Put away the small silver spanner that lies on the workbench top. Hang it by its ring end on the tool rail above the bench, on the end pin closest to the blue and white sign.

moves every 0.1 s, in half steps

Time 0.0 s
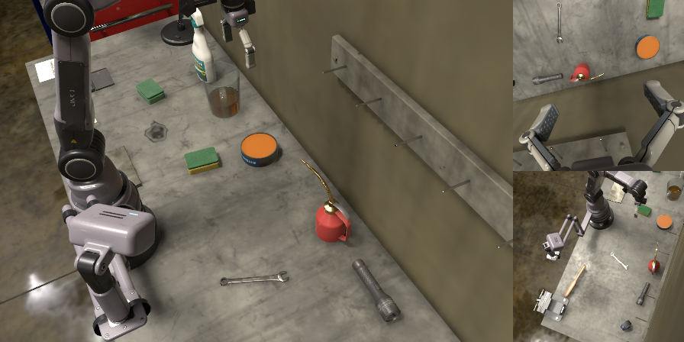C548 R484647453501600500456501590092

R500500500500500500460
R499508496500500500460
R494518487500502500460
R488540472500506500460
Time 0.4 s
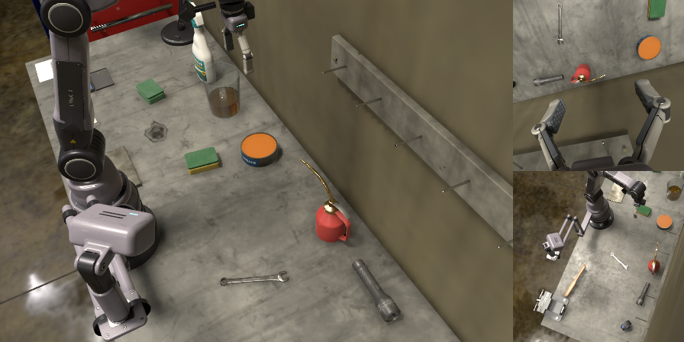C548 R483650451501600500456501590073

R482564457500508500462
R479584445500510500500
R475596438500512500500
R475600436500512500500
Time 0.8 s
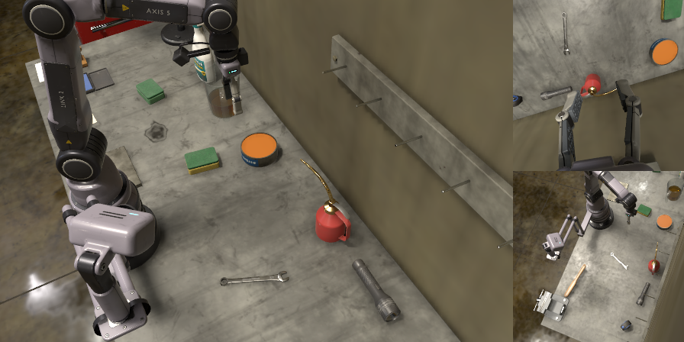C548 R478668440500600500464500593040

R475602438500512500500
R476602440500512500500
R476602440500512500500
R476604442498512501500
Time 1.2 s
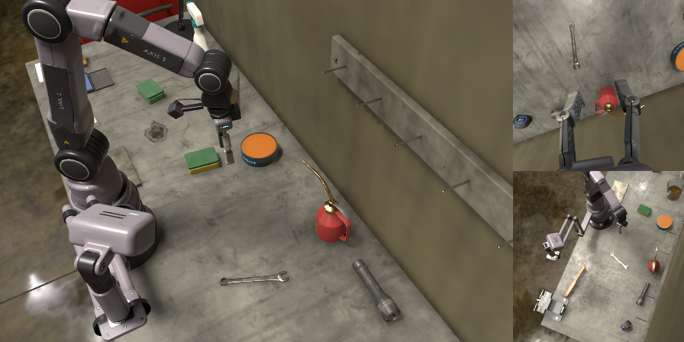C548 R473690427500600500472500596040

R477606444498512501500
R479606445500512500500
R480608447500512500500
R481608451500512500500
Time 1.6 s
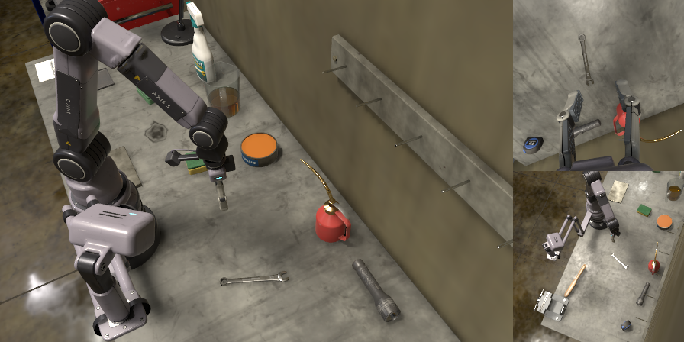C548 R469714415500600500480500598040

R482610455500512500500
R483612459498512501500
R484612463498512501500
R487612466500512500500
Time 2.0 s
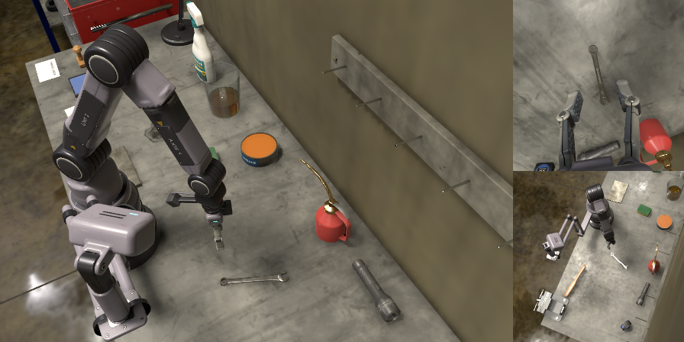C548 R465738407500600500489500599040

R488614472500512500500
R493604481500510500500
R495584489
R498560492
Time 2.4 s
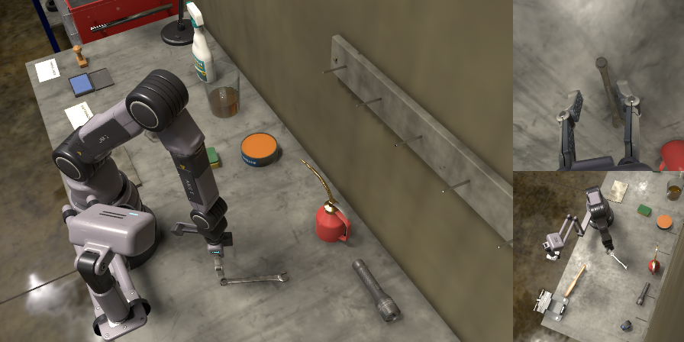C548 R463758403500600501495499600040

R499540496
R500522500
hold
hold
R502500501500500500490
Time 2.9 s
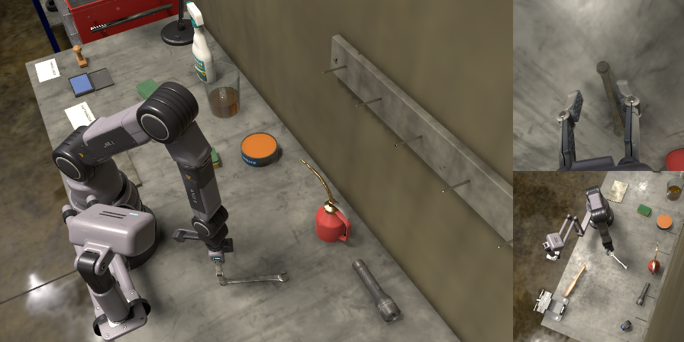C548 R463762403500600500495500600040

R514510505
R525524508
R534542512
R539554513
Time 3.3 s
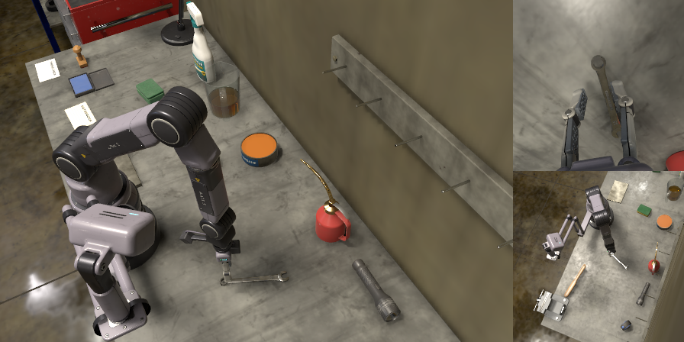C548 R468767404500600501495499600030

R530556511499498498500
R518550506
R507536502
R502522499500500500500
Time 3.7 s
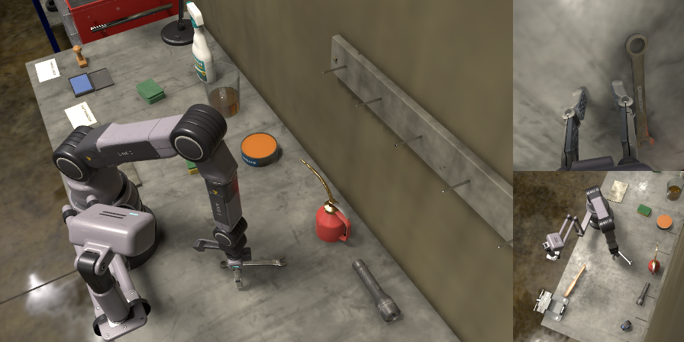C548 R472778406500600500494500600030

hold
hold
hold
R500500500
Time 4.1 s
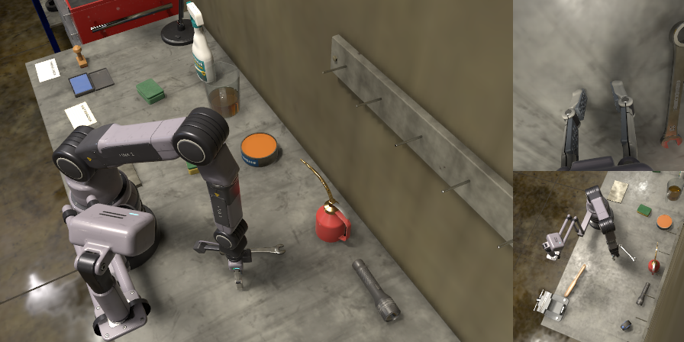C548 R472779406500600500494500600030

R500498500500500500503
R500486500
R501472504
R499460519
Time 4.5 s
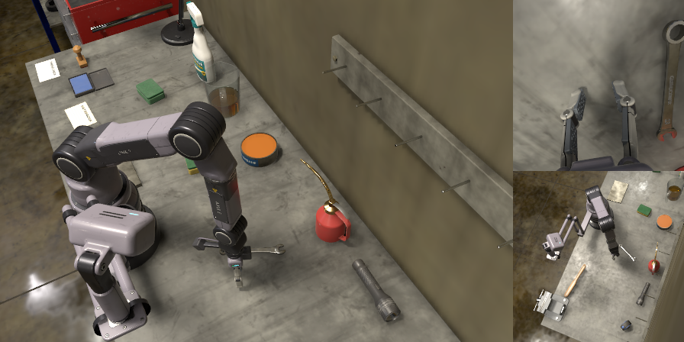C548 R473775407500600500494500600033

R496458538500502500500
R495470553500504500500
R494488564500506500500
R495502568500508500500
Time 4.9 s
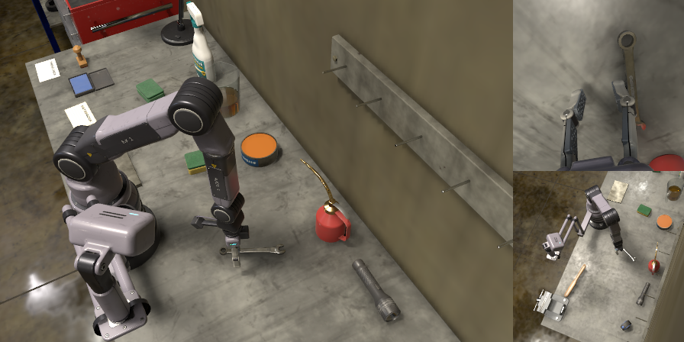C548 R472770419500600500497500600033

R494514564
R496530547500504500500
R498542530
R500538515
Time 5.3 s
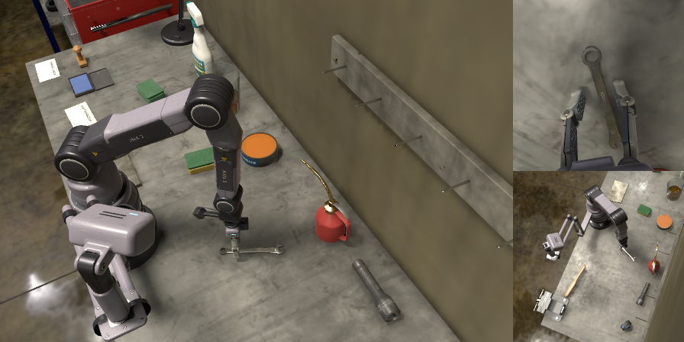C548 R471777428500600499500501600033

R501526504
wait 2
R500500500
hold
R500500500500500500467
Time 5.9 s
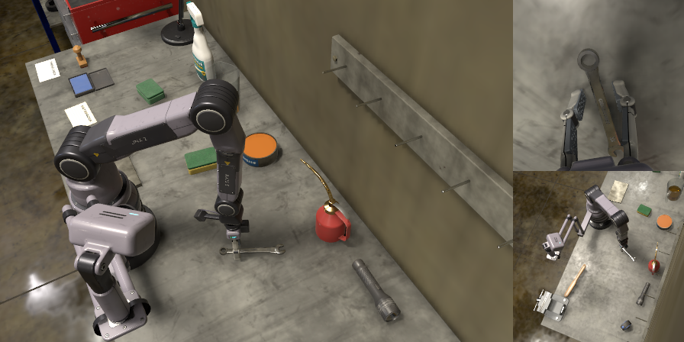C548 R471779428500600500500500600033

hold
hold
hold
hold
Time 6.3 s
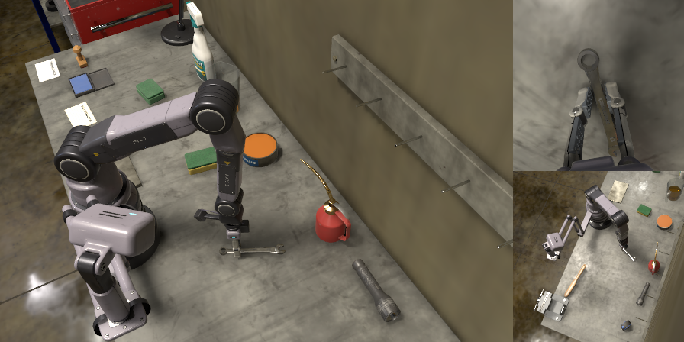C548 R471779428500600500500500600012

hold
hold
hold
R500498500
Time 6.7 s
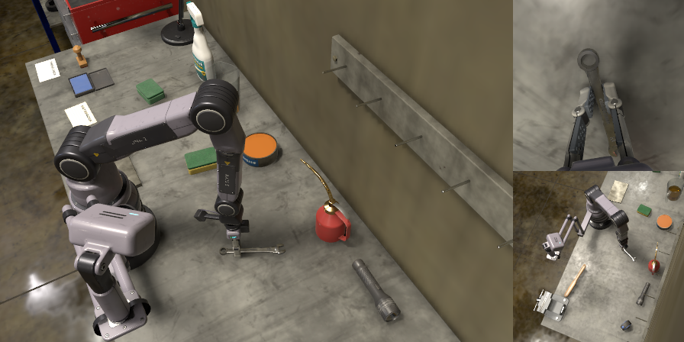C548 R471779428500600500500500600012

R500482500501500502500
R500466500
R502460501502502499500
R505460503502504499500
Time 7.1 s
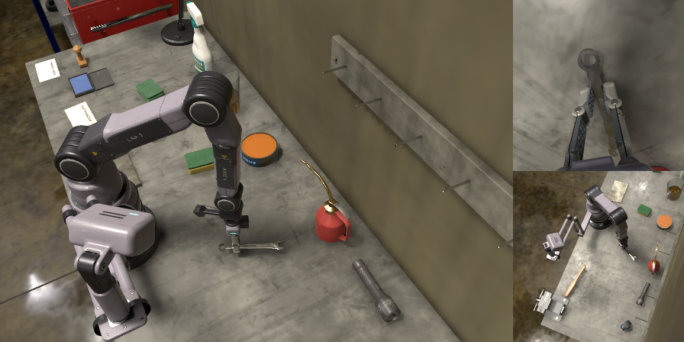C548 R471773428500600500500500600012

R504462501500506500500
R504462501500506500500
R505462503
R505462503502504499500
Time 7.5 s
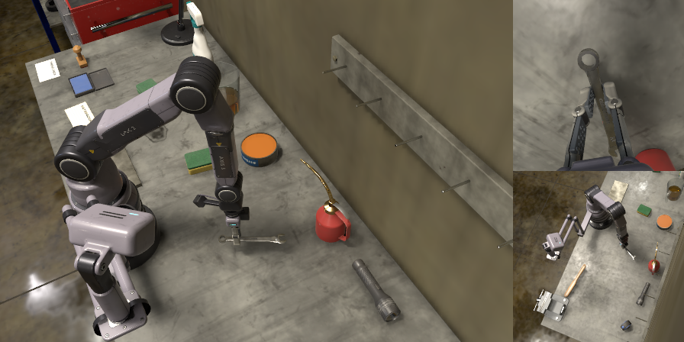C548 R472765428500600500504500600012

R510442506504514499500
R519406509507526496500
R529380515511540493500
R536376517516550490500
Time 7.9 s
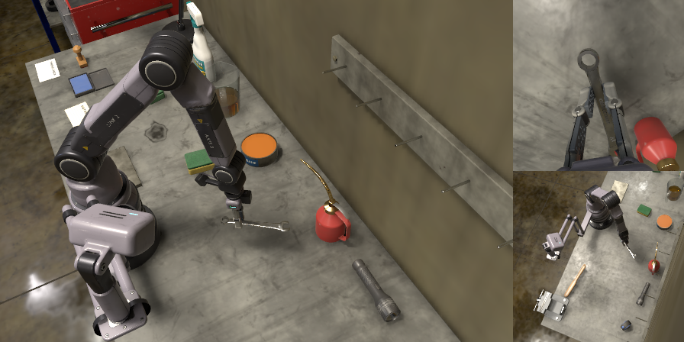C548 R476747430503600504522495597012

R539382521524558489500
R541388522535564491500
R542400524541566491500
R543410522544564493500
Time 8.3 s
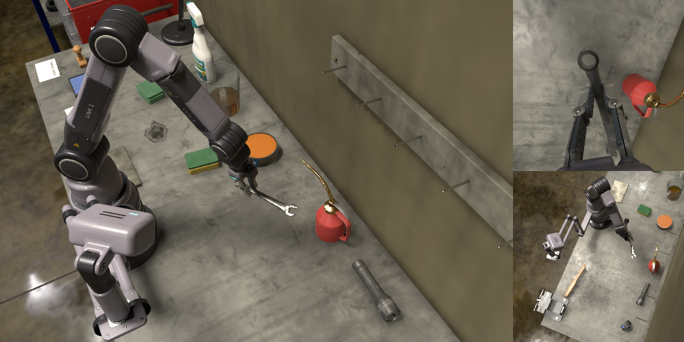C548 R483725434514597520557476579012

R541420522546560494500
R541426520550558495500
R541430520555558496500
R541436520557556497500
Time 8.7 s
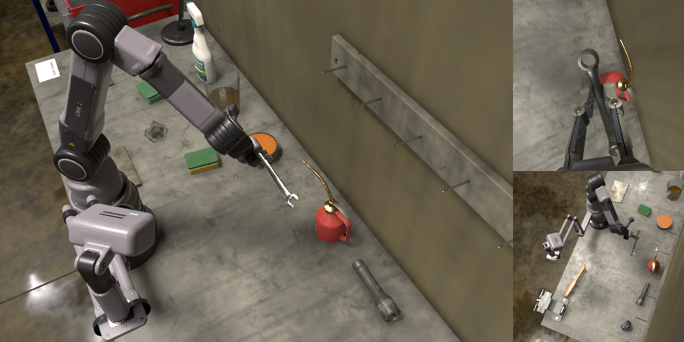C548 R493707439535582545582450527012

R539440521557552497500
R539442521559550497500
R539444521562548498500
R541446520564546498500
